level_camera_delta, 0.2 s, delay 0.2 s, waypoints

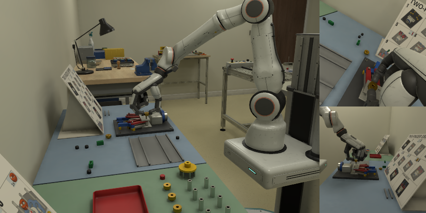R -67 379 1177, 3 99 -16, -98 0 -22, 7, tips 25 46 154, 26 86 156, 9 64 89, -15 60 80, -31 60 72. Base. Camera 1264, -1 28 96, 100 2 0

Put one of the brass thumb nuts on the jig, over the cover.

R499503500500500500493t502512496i502488495m500500500r500500500l501500500 B500501500
